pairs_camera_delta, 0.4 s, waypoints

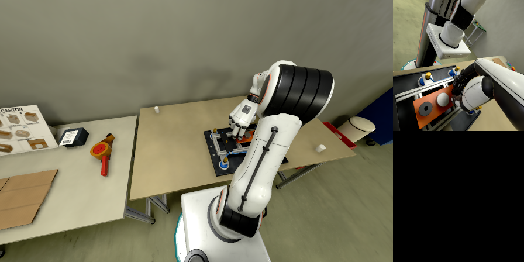R 247 20 742, 1 64 77, -66 58 -48, 21, tips 21 45 176, 34 87 178, 9 88 177, -14 58 84, -30 57 76. Base. Camera 726, 0 -63 -78

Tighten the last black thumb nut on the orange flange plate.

position x=+1 y=+0 z=+0 rotation rx=+0.7 ry=-13.9 rz=-16.3 grip=+6 thumb thumb_x=+0 thumb_y=-3 thumb_z=+0 index index_x=+0 index_y=+2 index_z=+0 middle middle_x=+0 middle_y=+4 middle_z=+0 ring ring_x=+0 ring_y=-1 ring_z=+2 little little_x=+1 little_y=-1 little_z=+1 | base forward=+0 left=+0 turn_left=+0.0
